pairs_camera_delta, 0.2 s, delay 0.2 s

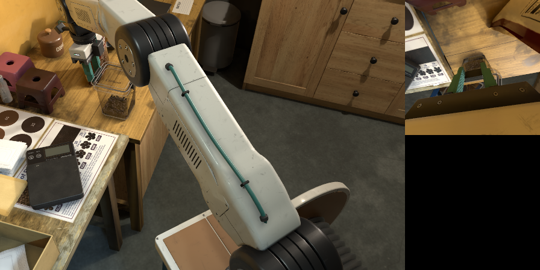R -329 -188 1155, 1 68 74, 23 -72 66, 37. Camera 1583, 9 -66 -75

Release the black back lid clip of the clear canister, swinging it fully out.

position x=-1 y=-2 z=-3 rotation rx=+2.6 ry=-7.1 rz=+7.0 grip=-37
